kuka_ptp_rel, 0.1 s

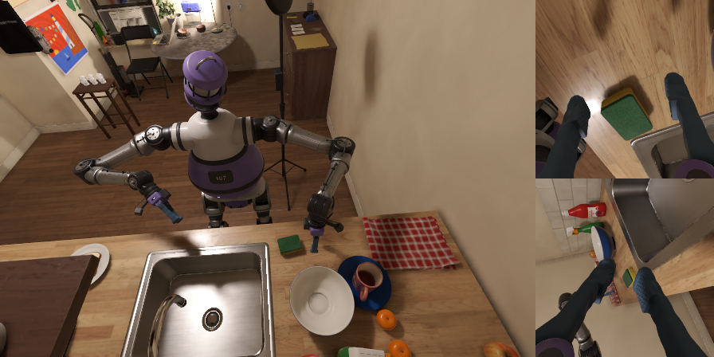R joints 63 69 -60 142 54 -44 -35, 433 -138 199, 63 64 -44, -51 -8 -85, 22. L joints 83 63 -77 96 86 -91 -64, 515 389 102, 9 -4 -99, 99 -9 10, 84. Torso joints 263. Camera 925 240 1004, -63 -1 -78, 6 100 -6

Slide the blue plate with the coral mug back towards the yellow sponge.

L: PTP_REL {A1 0.73, A2 -0.55, A3 -0.57, A4 -0.62, A5 -2.54, A6 -1.23, A7 -2.93}
